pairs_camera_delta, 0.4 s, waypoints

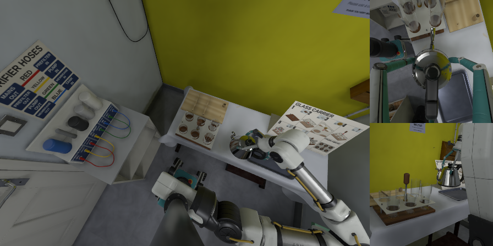R 364 129 777, -16 20 97, 94 -28 21, 146, tips 0 -55 199, 49 30 200, -108 64 182. Base. Camera 994, -1 -36 -93

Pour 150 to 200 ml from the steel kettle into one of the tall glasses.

position x=-68 y=-9 z=+1 rotation rx=-2.2 ry=-2.3 rz=-11.9 grip=-15 thumb thumb_x=+0 thumb_y=+43 thumb_z=-8 index index_x=-56 index_y=-32 index_z=-16 middle middle_x=+54 middle_y=-32 middle_z=+19 | base forward=+0 left=+0 turn_left=+0.0
